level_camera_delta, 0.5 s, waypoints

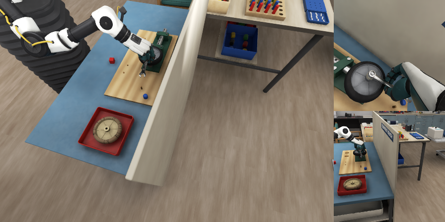R -107 527 545, 7 100 3, 98 -6 -21, 9, tips 15 37 123, 23 61 124, 6 61 125, -10 40 63, -21 39 57. Base. Camera 647, -2 89 45, 100 2 0

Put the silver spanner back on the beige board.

R500496500502500500491t501513495i499495499m499491496r500500495l500501496 B500500500
